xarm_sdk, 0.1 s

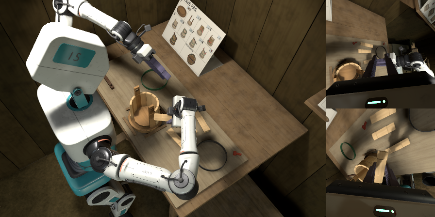R 402 -139 183, -1 43 -90, -54 -76 -35, 32. L 430 -52 381, 40 -58 -71, 2 -76 64, 30. Base. Camera 2 -705 1299, 30 47 -83, 84 -54 0
right.set_servo_cartesian([401.8, -138.6, 183.2, -158.8, 14.0, -30.0])
right.set_gripper_position(214)
left.set_servo_cartesian([430.1, -52.0, 380.6, 137.6, -17.2, 16.8])
left.set_gripper_position(201)
base.move(0.0, 0.0, 0.0)

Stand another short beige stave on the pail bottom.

right.set_servo_cartesian([418.2, -135.4, 209.7, -156.3, 19.8, -35.6])
right.set_gripper_position(0)
left.set_servo_cartesian([430.3, -52.1, 380.8, 137.6, -17.2, 16.8])
